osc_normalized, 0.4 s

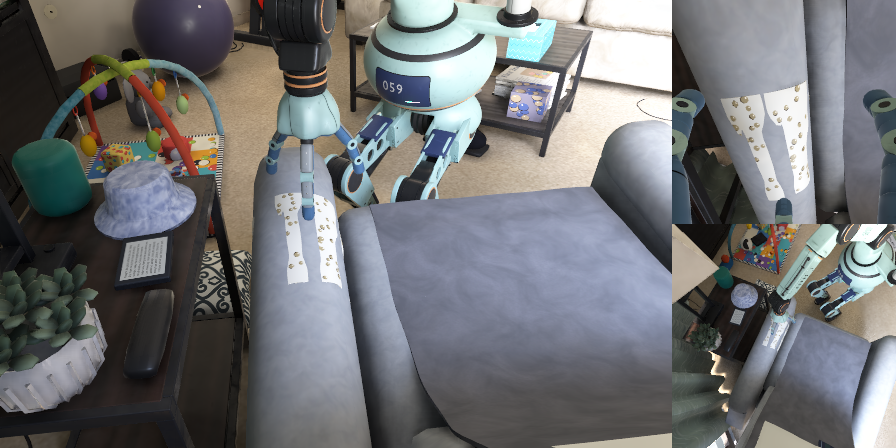R 567 105 614, 0 0 -100, 0 100 0, 142, tips 0 -82 147, 71 41 147, -71 41 147. Camera 1088 493 1025, -66 -44 -61, -54 84 -3

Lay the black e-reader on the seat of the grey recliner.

[0.001, 0.000, -0.071, 0.000, 0.000, 0.000, -1.00, 0.000, 0.000, 0.000, 0.000, 0.000, 0.000, 0.000, 0.000, 0.000]
